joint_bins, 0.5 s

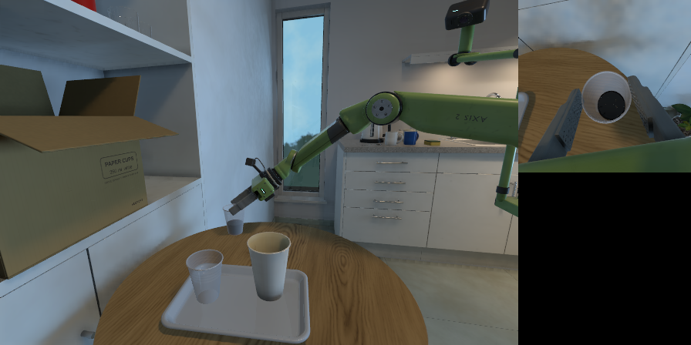R joints 26 74 52 70 38 66, 687 -193 864, 78 21 -58, 26 -97 0, 62. Camera 439 469 1130, 23 -95 -22, -97 -23 -3

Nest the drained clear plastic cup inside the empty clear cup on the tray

128 112 133 111 131 147 149
